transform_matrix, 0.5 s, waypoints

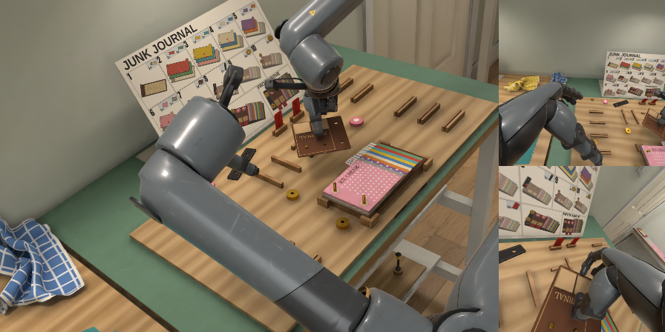R 543 -13 895, -2 5 -100, 40 -92 -5, 20, tips 16 21 108, 26 70 110, 6 45 64, -14 43 57. L 503 377 1087, -2 -61 -79, -98 -12 12, 96, tips 17 13 122, 29 -106 123, 6 -107 125, -18 -107 121. Base. Camera 58 865 1581, 49 -63 -61, -84 -52 -14
right matrix: 0.916 0.400 -0.018 0.543 0.400 -0.915 0.045 -0.013 0.002 -0.049 -0.999 0.895; gripper: 0.020; thumb: 0.016 0.021 0.108; index: 0.026 0.070 0.110; middle: 0.006 0.045 0.064; ring: -0.014 0.043 0.057
left matrix: 0.172 -0.985 -0.020 0.503 -0.784 -0.125 -0.608 0.377 0.597 0.120 -0.794 1.087; gripper: 0.096; thumb: 0.017 0.013 0.122; index: 0.029 -0.106 0.123; middle: 0.006 -0.107 0.125; ring: -0.018 -0.107 0.121
base: 0.000 0.000 0.000

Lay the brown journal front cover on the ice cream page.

right matrix: 0.998 0.055 -0.001 0.516 0.055 -0.996 0.068 0.004 0.003 -0.068 -0.998 0.894; gripper: 0.005; thumb: 0.018 0.029 0.105; index: 0.026 0.063 0.107; middle: 0.006 0.045 0.065; ring: -0.013 0.043 0.056
left matrix: 0.172 -0.985 -0.020 0.503 -0.784 -0.124 -0.608 0.376 0.597 0.120 -0.794 1.087
